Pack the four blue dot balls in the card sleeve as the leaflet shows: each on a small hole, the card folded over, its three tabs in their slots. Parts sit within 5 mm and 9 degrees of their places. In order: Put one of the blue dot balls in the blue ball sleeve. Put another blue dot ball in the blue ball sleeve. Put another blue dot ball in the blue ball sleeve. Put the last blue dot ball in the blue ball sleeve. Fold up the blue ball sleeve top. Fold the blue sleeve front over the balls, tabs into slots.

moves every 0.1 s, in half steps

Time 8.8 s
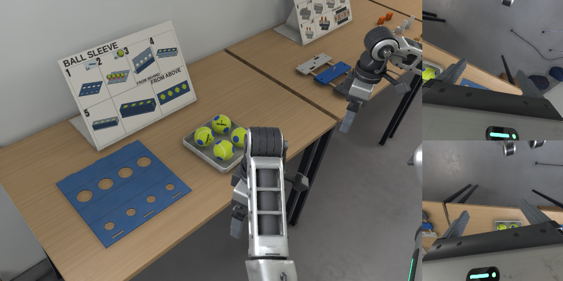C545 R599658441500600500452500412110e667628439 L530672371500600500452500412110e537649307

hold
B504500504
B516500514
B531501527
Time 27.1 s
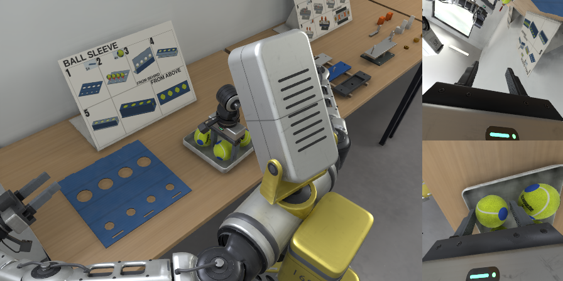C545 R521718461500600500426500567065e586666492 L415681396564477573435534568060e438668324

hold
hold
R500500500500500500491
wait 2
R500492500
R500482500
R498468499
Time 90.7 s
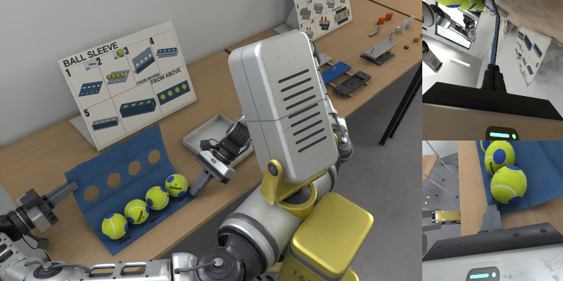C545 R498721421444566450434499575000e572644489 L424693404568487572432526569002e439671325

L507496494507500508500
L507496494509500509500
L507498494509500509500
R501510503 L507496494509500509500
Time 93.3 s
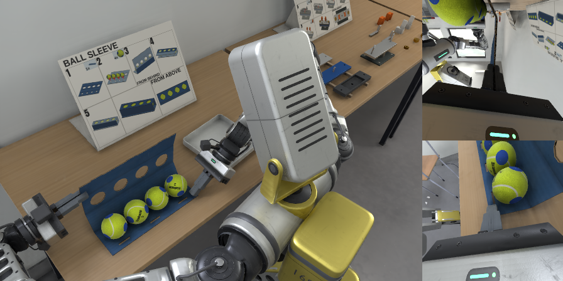C545 R498722421444566450433499575000e572645489 L434689394573487567432477570002e441668310

L513496486513500510500
L514498484515500511500
R499510502 L513498486515500511500
L513500486515500511500
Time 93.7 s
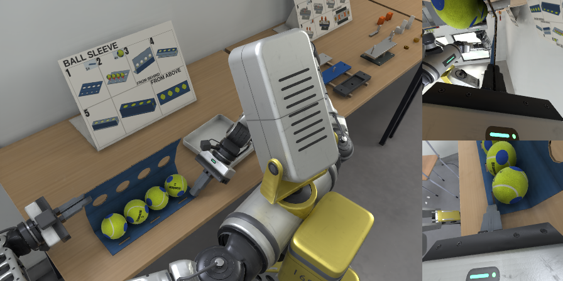C545 R498722421444566450433499575000e572645489 L437688390574487566435463566002e442668306

L513500486515500511500
L513500486515502511500
L511502485515502511500
L514502484515500511500
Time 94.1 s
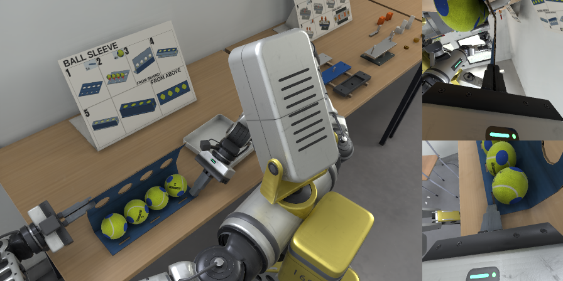C545 R498722421444566450433499575000e572645489 L440689387576488564439451562002e444668303

L514500484515500511500
L513502486515502511500
L512504488515502511500
L513504486515500511500
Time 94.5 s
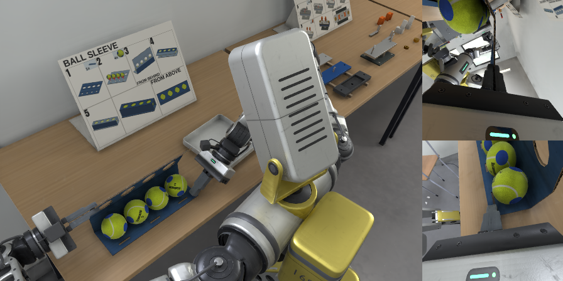C545 R498722421444566450433499575000e572645489 L443689384577489563444439557002e445668300

L513504486513500510500
L509504491510502507500
L505504494506502505500
hold
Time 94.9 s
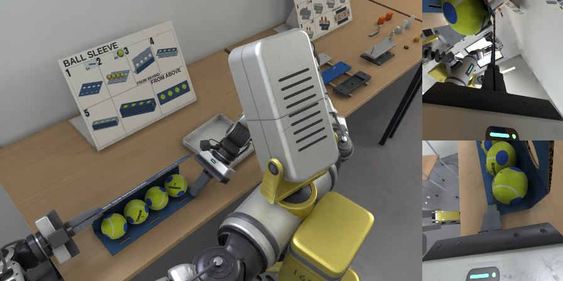C545 R498722421444566450433499575000e572645489 L445690382577490562449432553002e446668297

hold
L500500500
hold
L500500500502502501500
L501500498505502502500
L502502496508500506500
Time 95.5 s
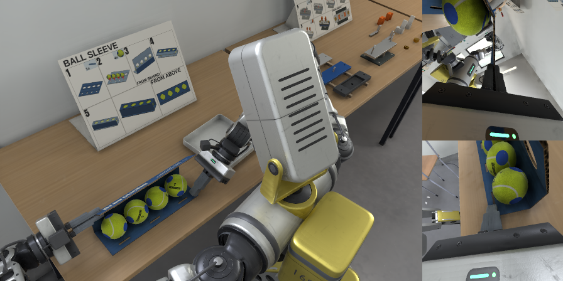C545 R498722421444566450433499575000e572645489 L446691381578490562450430551002e446668297

L505506494511500509500
L506508492514500513500
L509510491516502514500
L507510490518502514500
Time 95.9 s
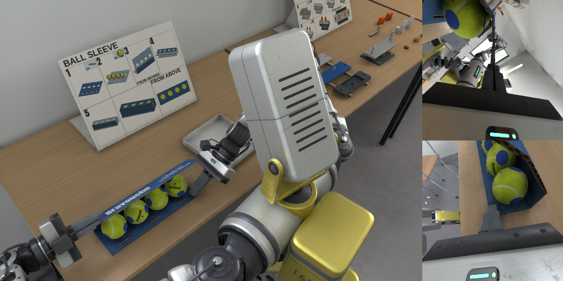C545 R498722421444566450433499575000e572645489 L447692380579492561457421544002e447669296

L506510492519500517500
L506510492519500517500
L505512494517500516500
L505512494517500516500
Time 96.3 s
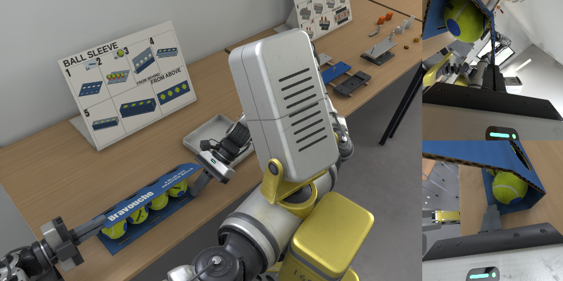C545 R498722421444566450433499575000e572645489 L449694378580493560468411533002e448670295

L505510494517500516500
L502510495517500516500e502492495
L502512495517500516500
L502512496517500516500
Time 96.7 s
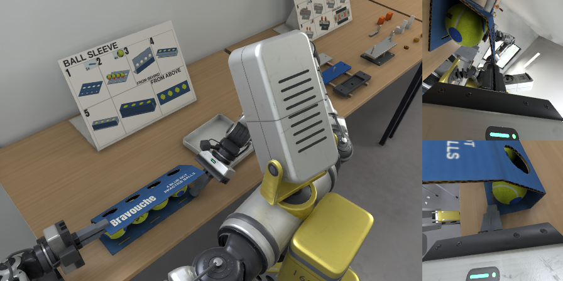C545 R498722421444566450433499575000e572645489 L450697377580496559479405521002e448669294

L502512495517500516500
L503510497517500516500
L502510496517500516500
L502510496516500514500
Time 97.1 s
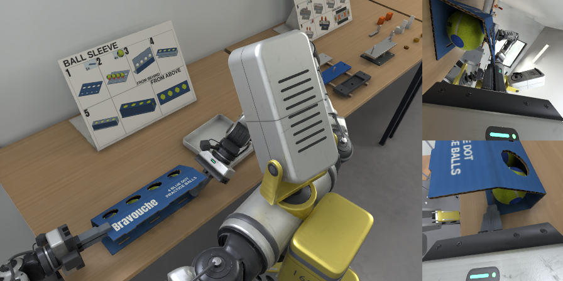C545 R498722421444566450433499575000e572645489 L451699376581498559491401509002e448670293

L502510496516500514500
L502510496516500514500
L501508498516500514500
L501506498514500513500
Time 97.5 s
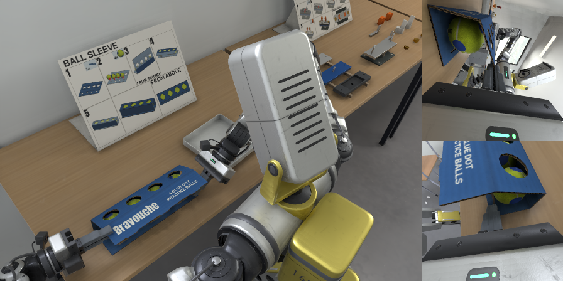C545 R498722421444566450433499575000e572645489 L451701375581500559501400498002e449671293

L501506498514500513500
L502508496514500513500
L501508498515500515500
L501508498515500515500
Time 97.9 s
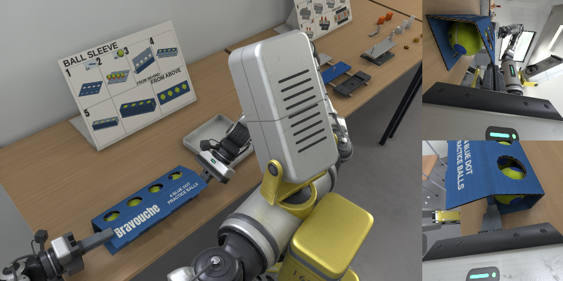C545 R498722421444566450433499575000e572645489 L452702375581502559510401489002e449671292

L498508499516500514500
L498508499518500514500
L498508499517500516500
L498508499517498516500
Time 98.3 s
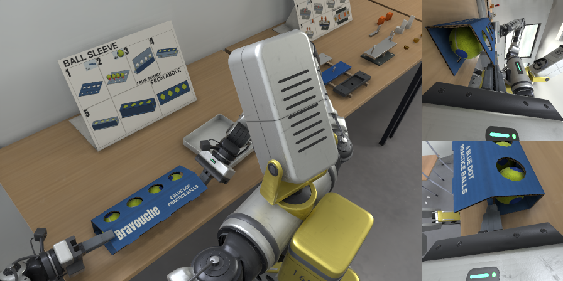C545 R498722421444566450433499575000e572645489 L452704375581504559522405476002e450672292

L497508501517498516500
L497506501517498516500
L497506501517498516500
L497508501517500516500
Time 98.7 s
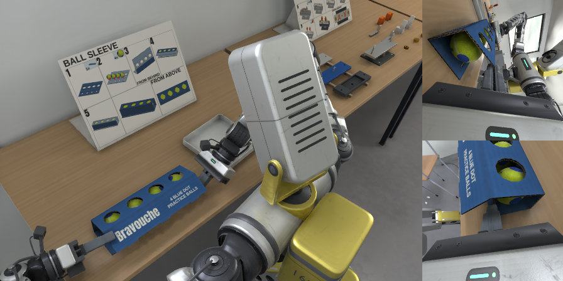C545 R498722421444566450433499575000e572645489 L452705375580507560533413465002e450672291

L497508501517500516500
L497506501517498516500
L497504501518498514500
L497504501516498514500
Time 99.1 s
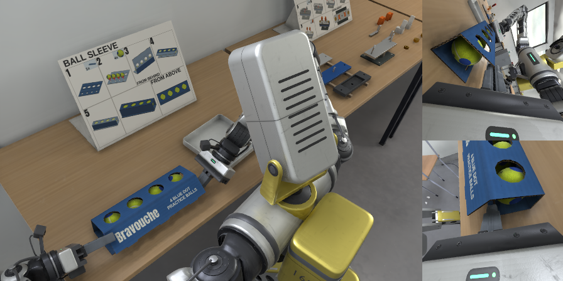C545 R498722421444566450433499575000e572645489 L452707375579509561543422455002e450672291

L497504501513498510500
L496502500507498508500
L496500500505498504500
hold
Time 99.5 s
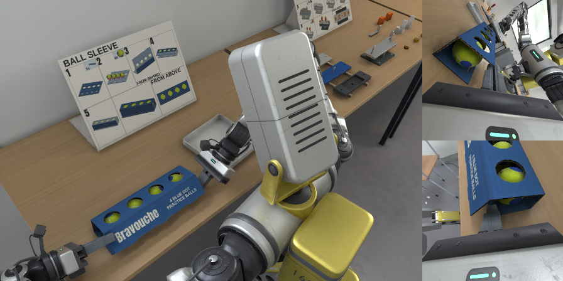C545 R498722421444566450433499575000e572645489 L452707375579509561547427451002e450672291

hold
R502508501
R501504503
R503502503
R503500503
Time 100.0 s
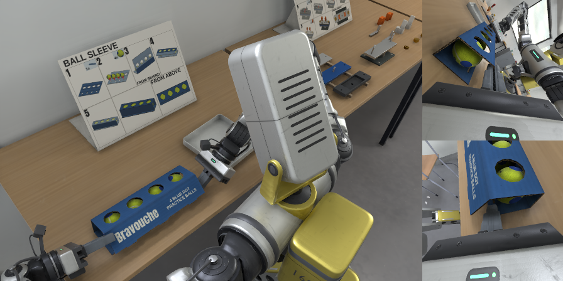C545 R498722421444566451434500575000e572644489 L451707375579509561547427451002e450672291

R505496504 L498500499
R509492504
R517492506
R524492506
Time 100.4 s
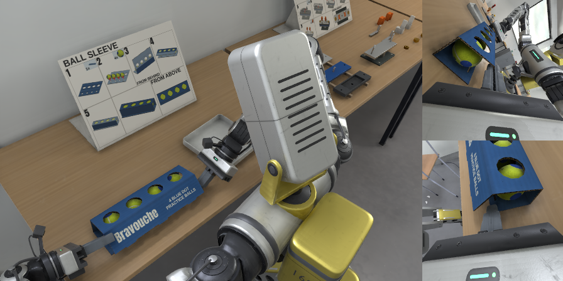C545 R500720422444567451434500575000e575641488 L451707375578509562547426451002e451672290

R524496504
R521498503e522496501
R516498503e521502503
R510500502e514504502
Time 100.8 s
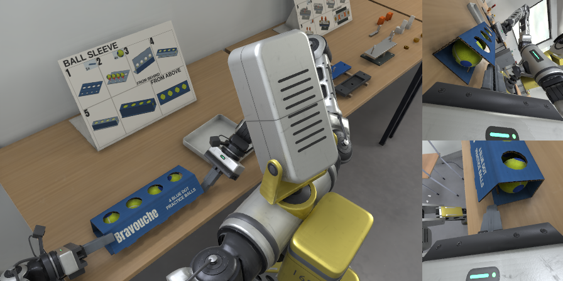C545 R505719423444567451434500575000e580640488 L451707375578509562547426451002e450672291

Re504504500
Re500500500
Re500500500
Le500494500
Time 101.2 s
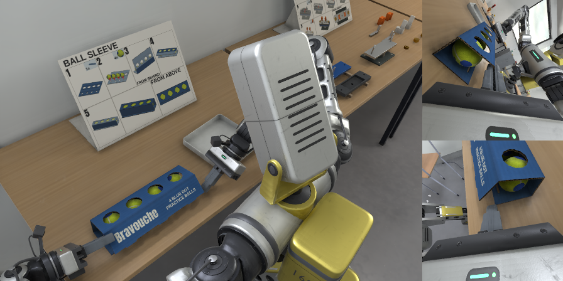C545 R505720423444567451434500575000e581641488 L451707375578509562547426451002e451672290

hold
hold
hold
hold
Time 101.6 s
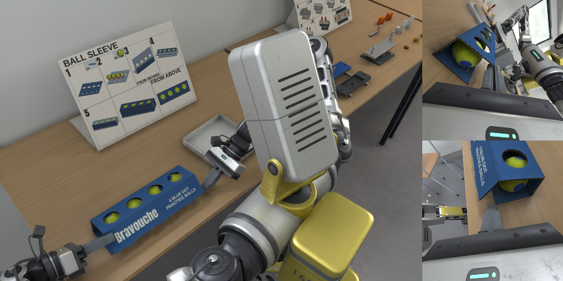C545 R505720423444567451434500575000e581641489 L451707375578509562547426451002e450672291

L500502500501498503500
L500502500505498504500
L499502502507500508500
L499504502508500510500
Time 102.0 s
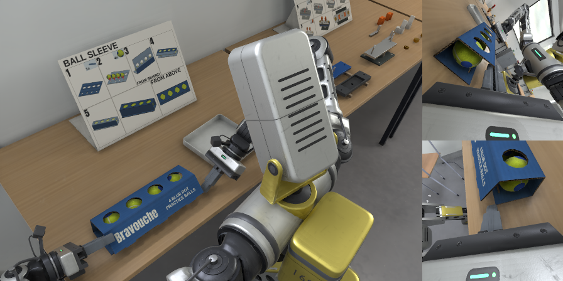C545 R505720423444567451434500575000e581641489 L451707375578510562550430449002e451672290

L499506502510500511500
L499506502512500512500
L499504502512500512500
L499504502512500512500
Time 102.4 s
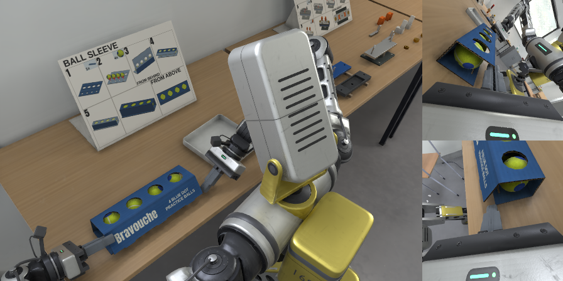C545 R505720423444567451434500575000e581641489 L451708375577511563555439443002e451672290

L499506502514498513500
L498506504514498513500
L498504504512500512500
L498504504512500512500
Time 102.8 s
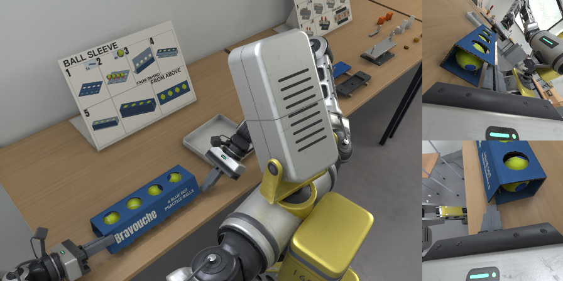C545 R505720423444567451434500575000e581641489 L451710376576512564560450438002e451673290

L498504504513500515500
L499504502513500515500
L499504502513500515500
L499504502513498515500
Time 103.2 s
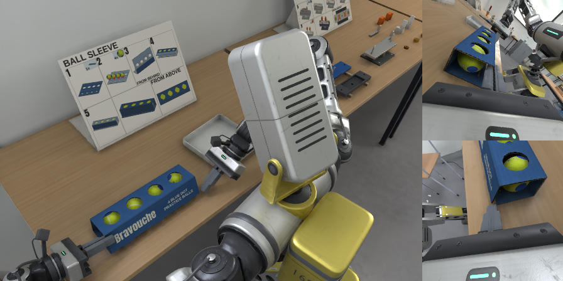C545 R505720423444567451434500575000e581641489 L450710376575513565565463433002e451673290

L499504502513500515500
L499504502513500515500
L497504501513500515500
L497504501513500515500
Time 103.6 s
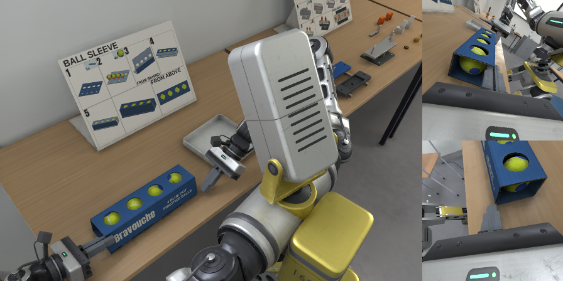C545 R505720423444567451434500575000e581641489 L450711377573513567568477430002e451673289

L497504501513500515500
L497504501513500515500
L497504501513500515500
L497502501513500515500
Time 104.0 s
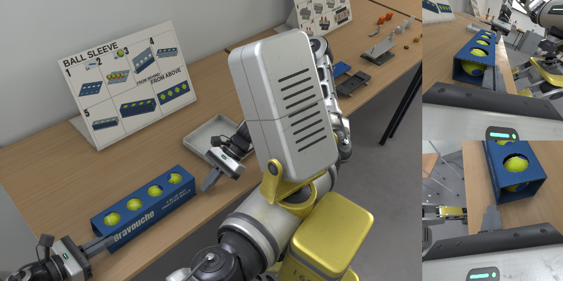C545 R505720423444567451434500575000e581641489 L450712377572514568569492429002e452674289

L497502501509500513500
L499500502505500509500
L500500500502500505500
hold
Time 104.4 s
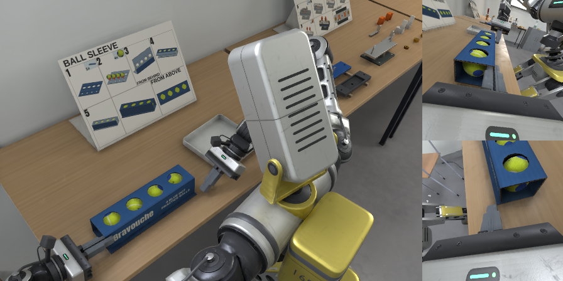C545 R505720423444567451434500575000e581641489 L449712377571514569570498428002e452674289

hold
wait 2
L497502501501500503500
L497500501502500505500
L500500500
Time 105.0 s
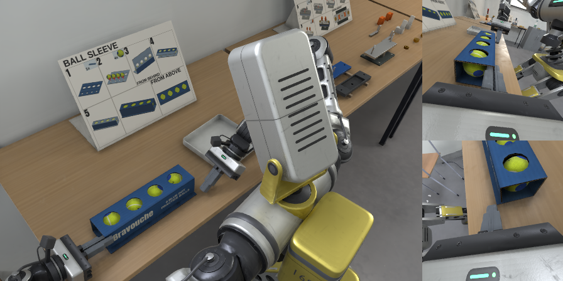C545 R505720423444567451434500575000e581641489 L449712377571514569570500428002e452674289

L500500500502500505500
hold
L500502500500500504500
L500502500502500505500
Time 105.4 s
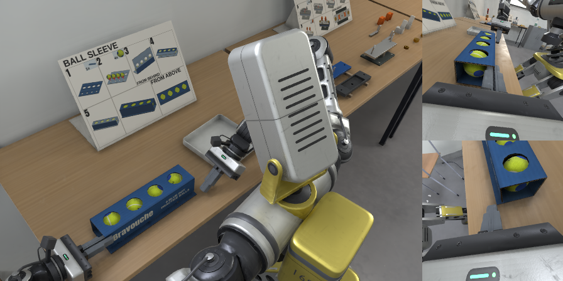C545 R505720423444567451434500575000e581641489 L449712377571514569570502428002e452674289

hold
hold
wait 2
L499502502501500503500
hold
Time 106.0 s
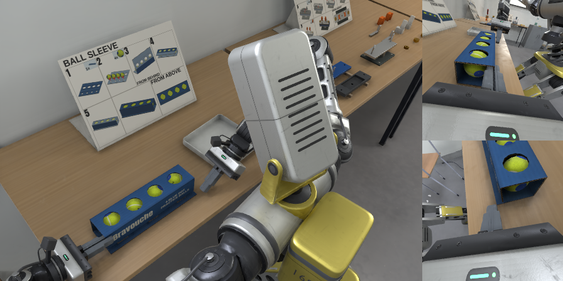C545 R505720423444567451434500575000e581641489 L449712377571514569569504428002e452674289

hold
L499502502501498503500
hold
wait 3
L500502500
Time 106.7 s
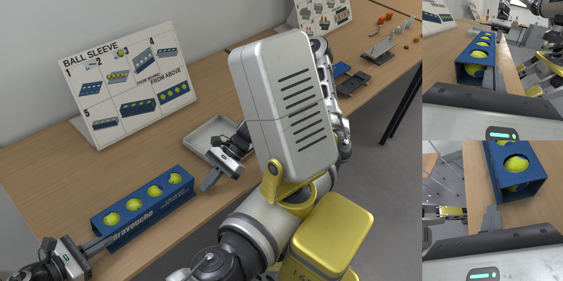C545 R505720423444567451434500575000e581641489 L449712378570514570570505429002e452674289

hold
L500504500500500500500
hold
L500504500
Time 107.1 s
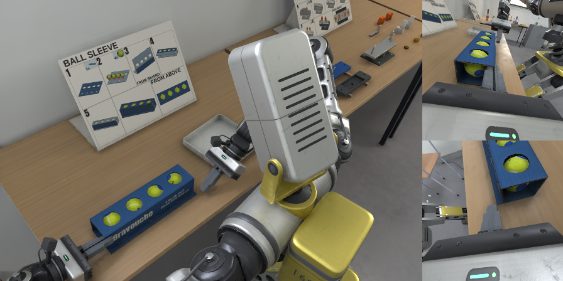C545 R505720423444567451434500575000e581641489 L449713378570514570570505428002e452674289

hold
L500504500
hold
L500506500
hold
R500500500 L500508500
Le496498505
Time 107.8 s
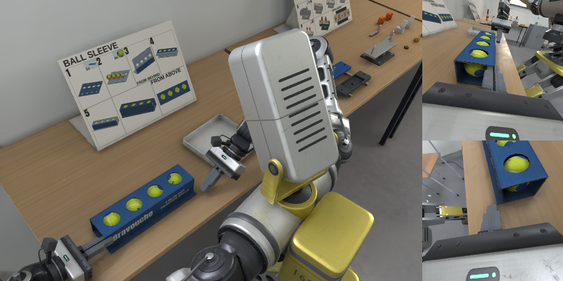C545 R506720423444567451434500575000e581641489 L449713378571514570570505428002e452674289

L500500500499500502500
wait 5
L500498500500500500500
hold
L500496500
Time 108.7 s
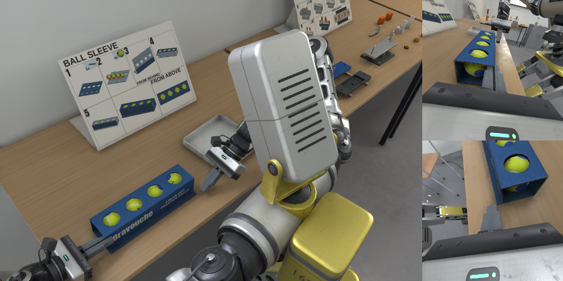C545 R505720423444567451434500575000e581641488 L449713378571514569570505428002e452674289

L500494500
L500494500503500499500
L500494500
L500496500
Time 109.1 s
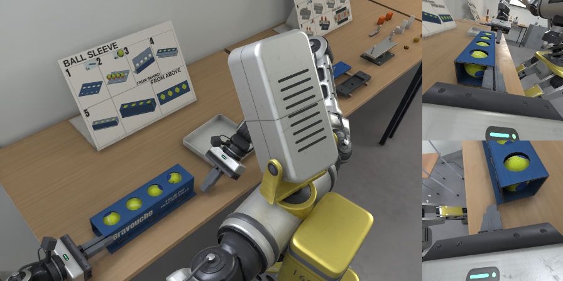C545 R505720423444567451434500575000e581641488 L449712378571514569570505428002e452673289

L500496500
hold
L500498500503500497500
hold
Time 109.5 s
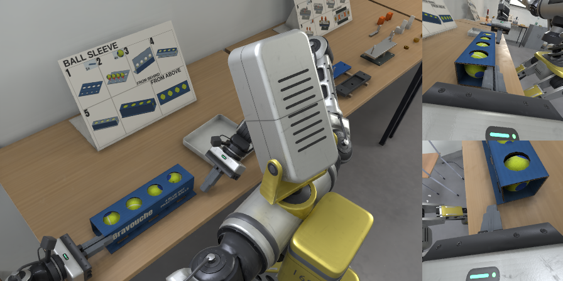C545 R505720423444567451434500575000e581641488 L449711378571513570570505428002e452673289

hold
L500500500
L500500500501500498500
L500500500500500496500
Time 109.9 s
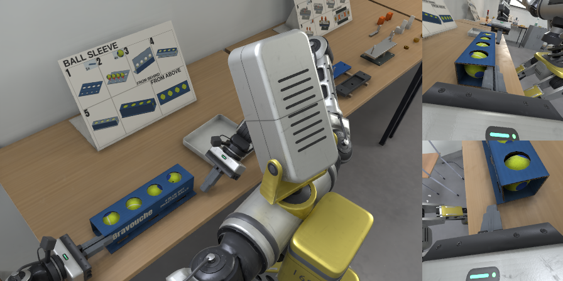C545 R505720423444567451434500575000e581641488 L449712378571513570570504428002e452673289

L500500500500500496500
L500502500
L499502502499500497500
hold
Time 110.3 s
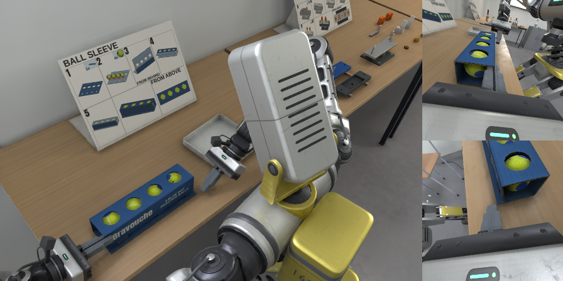C545 R505720423444567451434500575000e581641488 L449712378571513569570501428002e451674289

L500500500500500496500
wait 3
L500500500
hold
L500502500
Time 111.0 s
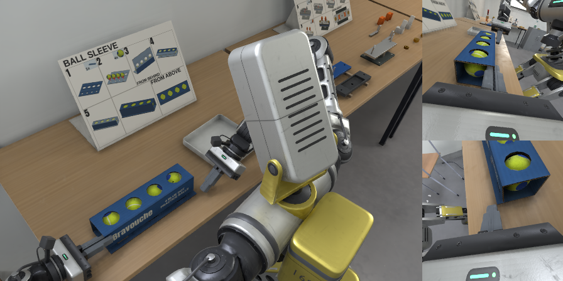C545 R505720423444567451434500575000e581641488 L449712378571513569570500428002e451674290

L500502500501500498500
L500502500
L500502500500500500500
hold
